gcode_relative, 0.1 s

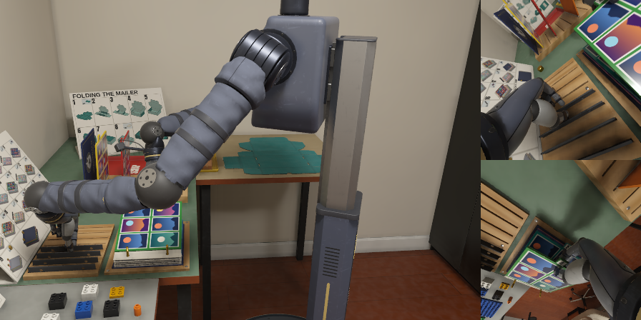R 405 136 89, -42 79 -45, 11 -45 -89, 0, tips 15 39 124, 24 53 126, 7 55 125, -10 43 56, -22 41 51. L 548 317 27, 0 0 -100, -44 90 0, 3, tips 15 -34 124, 16 -60 125, 7 -44 74, -10 -40 66, -21 -39 60. Base. Camera -174 1056 631, 30 -89 -35, -94 -33 2

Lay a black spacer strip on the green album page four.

T1 G91 G1 X0.9 Y-0.7 Z-5.4 A-0.7 B-1.9 C1.0 S0.0
T1 M100 (thumb) -2.0 -8.0 2.0
T1 M100 (index) 1.0 5.0 1.0
T1 M100 (middle) 1.0 3.0 1.0
T2 G91 G1 X0.0 Y0.0 Z0.0 A0.0 B0.0 C0.0 S0.0
T2 M100 (thumb) 0.0 -1.0 0.0
